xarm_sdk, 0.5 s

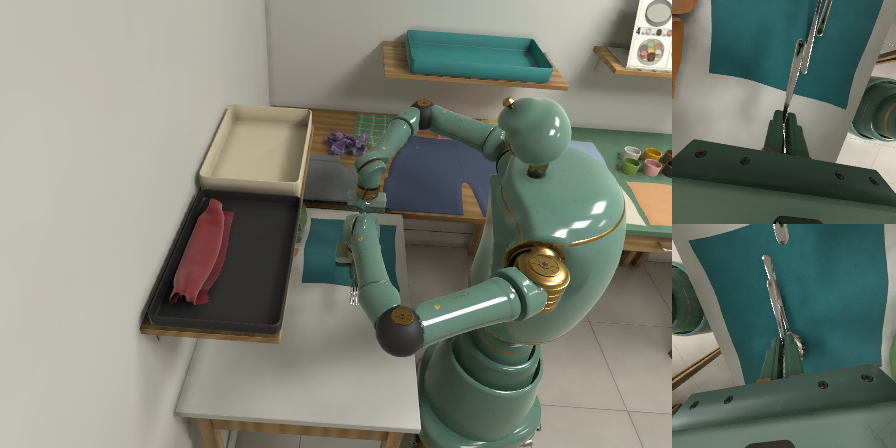R 485 -92 71, -3 17 -99, 99 15 -1, 5. L 475 111 95, 3 -21 -98, -98 -18 0, 6. Base. Camera 401 932 1028, 12 -73 -68, -98 -21 5
right.set_servo_cartesian([484.9, -92.1, 71.2, -179.6, -9.8, 98.6])
right.set_gripper_position(37)
left.set_servo_cartesian([475.2, 111.1, 94.7, 179.8, -12.5, -79.8])
left.set_gripper_position(47)
base.move(0.0, 0.0, 0.0)

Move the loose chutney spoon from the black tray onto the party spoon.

right.set_servo_cartesian([489.2, -84.9, 36.8, -180.1, -10.3, 99.1])
right.set_gripper_position(40)
left.set_servo_cartesian([478.6, 109.8, 68.9, 180.1, -12.7, -77.5])
left.set_gripper_position(46)
base.move(-0.1, -0.1, 0.0)
